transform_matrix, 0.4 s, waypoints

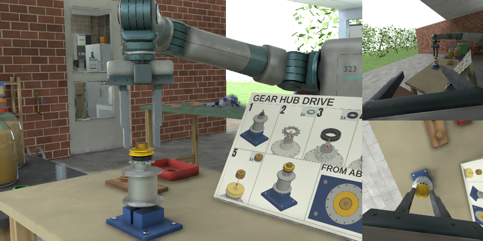R 719 -351 184, 0 0 -100, -73 69 0, 50. L 652 356 302, 35 -93 -10, -93 -35 4, 128. Base. Camera 1398 176 333, -84 -53 -12, -53 85 -1
right matrix: -0.687 -0.727 -0.002 0.719 -0.727 0.687 -0.002 -0.351 0.003 0.000 -1.000 0.184; gripper: 0.050
left matrix: 0.069 -0.935 0.349 0.652 -0.083 -0.354 -0.932 0.356 0.994 0.036 -0.102 0.302; gripper: 0.128
base: 0.000 0.000 0.000

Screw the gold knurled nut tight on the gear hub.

right matrix: -0.594 -0.802 0.056 0.703 -0.804 0.594 -0.022 -0.364 -0.016 -0.058 -0.998 0.232; gripper: 0.056
left matrix: 0.068 -0.935 0.349 0.652 -0.083 -0.354 -0.932 0.356 0.994 0.035 -0.102 0.302
